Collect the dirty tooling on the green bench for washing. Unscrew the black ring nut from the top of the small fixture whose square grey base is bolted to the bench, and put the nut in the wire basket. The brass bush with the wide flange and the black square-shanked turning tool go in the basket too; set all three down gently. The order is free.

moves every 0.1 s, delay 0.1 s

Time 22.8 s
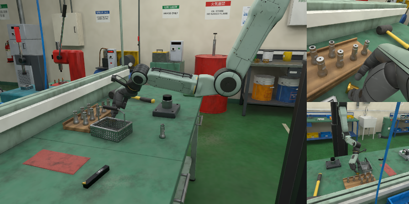C517 R452590496459591489474500596015t519532649i520580650m508552590r487549580e572544457

R500509499i500502500
R499509500
R499509500
R499508500
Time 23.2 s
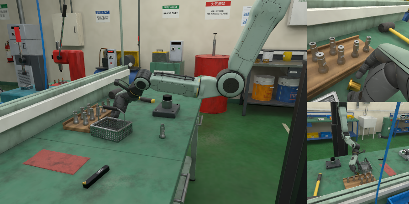C517 R452595495456589487473500596021t519528648i520584650m508553590r487549580e574545456

R500506500
R500502500
hold
hold
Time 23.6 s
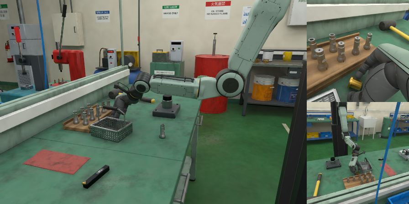C517 R452597495456589487473500596021t519528648i520584650m508553590r487549580e573545456

R500500500t500502500i500498500
R499501501t500506500i500494500
Rt500509500i501491500
Rt500511500i501489500
Rt500501500i500498500
Rt501504499i501494499m500500498r500500498
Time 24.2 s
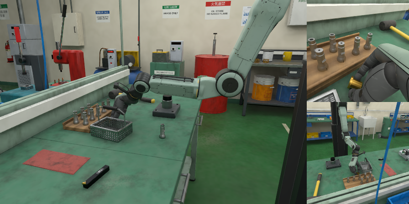C517 R452597496456589488473500596008t519536649i521576650m508552590r487549580e573544457

Rt501508497i501491497m500499496r500500496
Rt501510497i501489497
Rt501511497i501490497m500500496r500500496
Rm500500496r500500497
